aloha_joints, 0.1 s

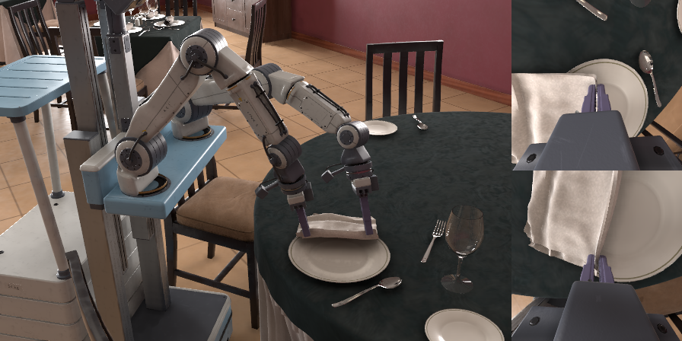R joints 4 30 118 27 24 -42, 705 -167 63, 19 17 -97, 25 -96 -12, 7. L joints -26 62 52 12 47 33, 862 -142 67, 23 -28 -93, 20 -93 32, 2. Torso joints 621. Camera 914 -1396 839, -24 87 -44, 97 25 -4
[-0.458, 1.087, 0.911, 0.203, 0.821, 0.579, 0.03, 0.063, 0.531, 2.057, 0.477, 0.416, -0.733, 0.09, 0.621]

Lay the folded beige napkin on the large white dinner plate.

[-0.502, 1.152, 0.826, 0.227, 0.753, 0.602, 0.00, 0.171, 0.573, 2.014, 0.529, 0.435, -0.885, 0.08, 0.621]
